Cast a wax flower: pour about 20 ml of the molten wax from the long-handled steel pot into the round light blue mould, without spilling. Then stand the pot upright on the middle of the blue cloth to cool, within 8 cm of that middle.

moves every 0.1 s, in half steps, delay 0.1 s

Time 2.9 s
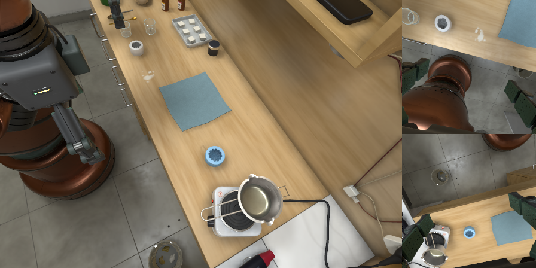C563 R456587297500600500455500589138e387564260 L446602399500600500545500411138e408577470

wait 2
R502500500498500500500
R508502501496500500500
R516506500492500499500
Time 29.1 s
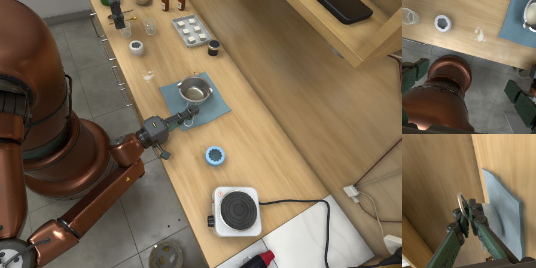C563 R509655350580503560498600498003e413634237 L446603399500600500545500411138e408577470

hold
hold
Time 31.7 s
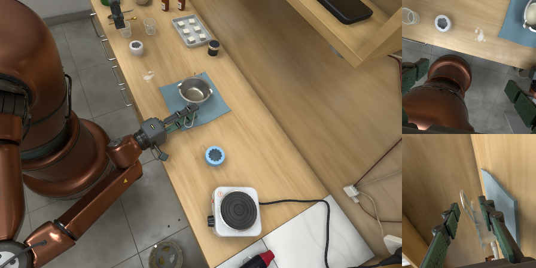C563 R507656348580503560498600498040e410636236 L446602399500600500545500411138e408577470

R435496451
R431484451
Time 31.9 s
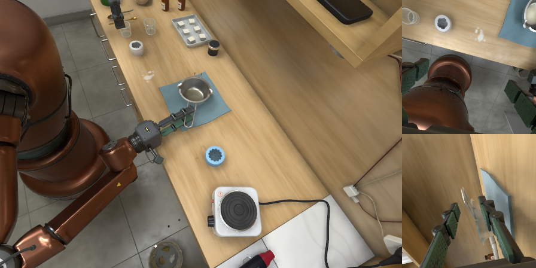C563 R503655345580503559498600498040e404638234 L446602399500600500545500411138e408577470

R434466453
R446448462
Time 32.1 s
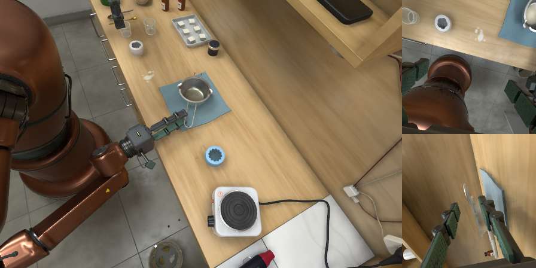C563 R497654340580503559498600498040e394642233 L446602399500600500545500411138e408577470

R459436472
R472440481
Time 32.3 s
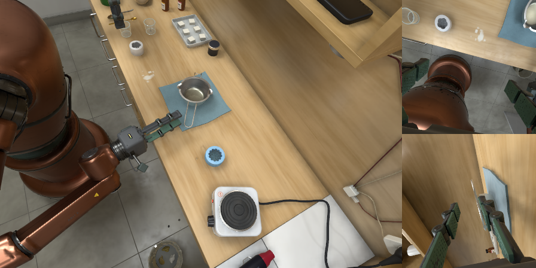C563 R493650337580503559498600498040e384642232 L446602399500600500545500411138e408577470

R483454490
R490472495
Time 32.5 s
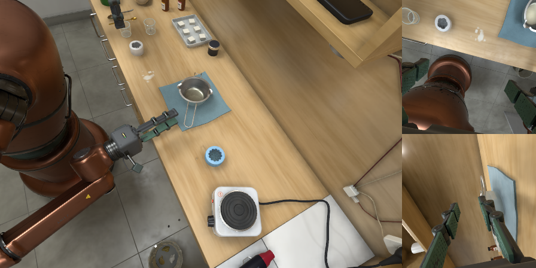C563 R490645335580503560497600498040e380639231 L446602399500600500545500411138e408577470

R496484498
hold
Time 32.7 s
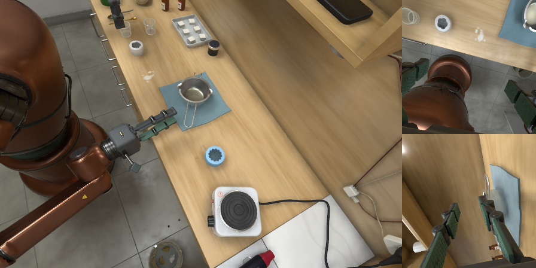C563 R490643335580503560497600498040e378637231 L446602399500600500545500411138e408577470

hold
hold
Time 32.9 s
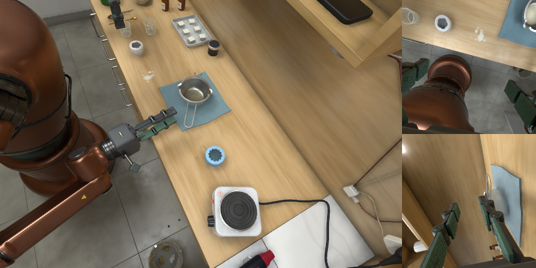C563 R490642335580503560498600498040e378637231 L446602399500600500545500411138e408577470

hold
hold
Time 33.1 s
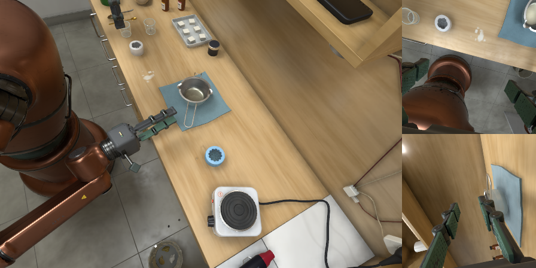C563 R490642335580503560498600498040e378637231 L446602399500600500545500411138e408577470

hold
hold
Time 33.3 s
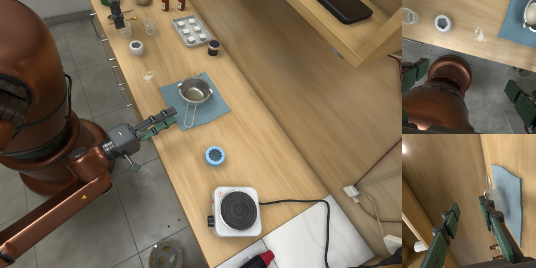C563 R490642335580503560498600498040e378637231 L446602399500600500545500411138e408577470

R500500502
hold
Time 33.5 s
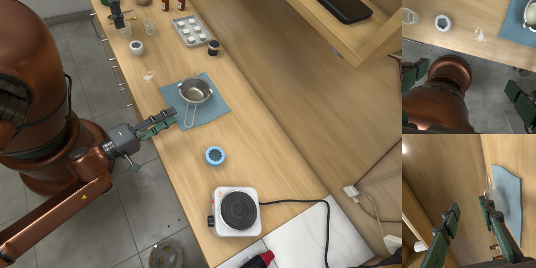C563 R490642335580503560498600498040e378637231 L446602399500600500545500411138e408577470

hold
hold
